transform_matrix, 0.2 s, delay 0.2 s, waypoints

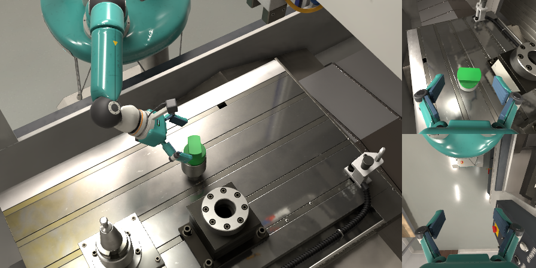R 371 18 365, 0 0 -100, 0 100 0, 96. L 116 776 161, -69 32 -65, 42 91 0, 96. Camera 438 1344 1203, -29 -46 -84, -85 52 1
right matrix: -1.000 0.000 0.000 0.371 0.000 1.000 0.000 0.018 0.000 0.000 -1.000 0.365; gripper: 0.096
left matrix: -0.588 0.420 -0.691 0.116 0.269 0.907 0.323 0.776 0.763 0.004 -0.646 0.161; gripper: 0.096

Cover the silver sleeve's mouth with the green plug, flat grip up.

right matrix: -1.000 0.000 0.000 0.371 0.000 1.000 0.000 0.018 0.000 0.000 -1.000 0.366
left matrix: -0.583 0.420 -0.696 0.161 0.273 0.908 0.319 0.754 0.766 -0.004 -0.643 0.216
